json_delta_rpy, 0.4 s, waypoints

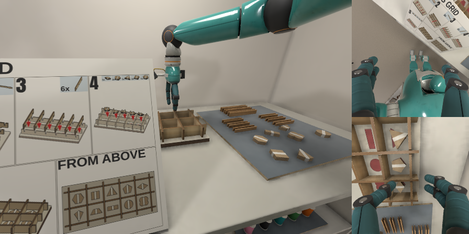R 523 -411 95, 0 0 -100, 84 -54 0, 58, tips 0 -38 146, 12 37 147, -12 37 146. L 338 154 454, 0 0 -100, 0 -100 0, 126, tips 0 75 145, 12 -74 147, -12 -74 147. Base. Head -46 25. Camera 171 -66 264, 63 -65 -42, -72 -70 0

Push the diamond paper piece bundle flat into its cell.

{"right": {"position": {"x": -13.7, "y": -41.7, "z": -22.5}, "rotation": {"roll": -0.1, "pitch": 0.1, "yaw": -0.8}, "grip": 0.60, "thumb": {"thumb_x": 0.0, "thumb_y": -8.4, "thumb_z": 0.0}, "index": {"index_x": 0.0, "index_y": 9.0, "index_z": -0.1}, "middle": {"middle_x": 0.0, "middle_y": 9.0, "middle_z": -0.1}}, "left": {"position": {"x": 0.1, "y": 0.1, "z": 0.0}}, "head": {"pan": 0.1, "tilt": 0.0}}
